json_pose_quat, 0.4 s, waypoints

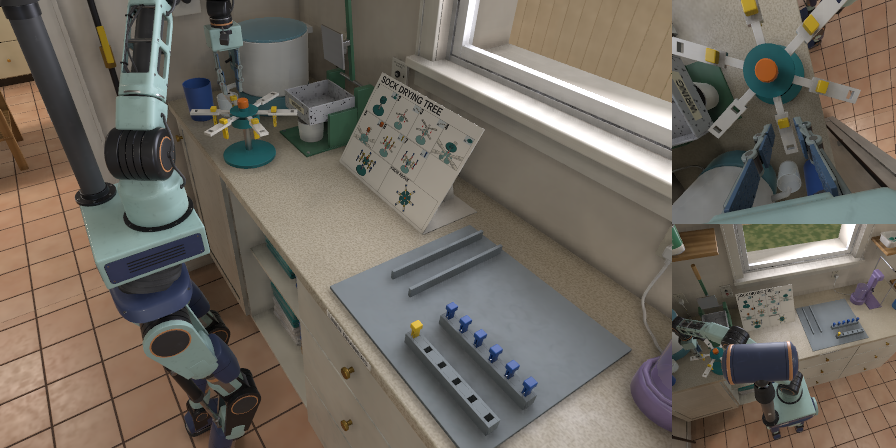R 384 471 205, 0 0 -100, -100 2 0, 36. Base. Camera -48 -913 793, 39 67 -63, 86 -51 0
{"arm": {"position": [0.384, 0.471, 0.205], "rotation": [0.000, -0.699, 0.715, -0.002], "gripper": 0.036}, "base": [0.000, 0.000, 0.000]}

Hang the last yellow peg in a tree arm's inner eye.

{"arm": {"position": [0.384, 0.428, 0.254], "rotation": [0.002, -0.664, 0.748, -0.002]}, "base": [0.001, 0.000, 0.000]}
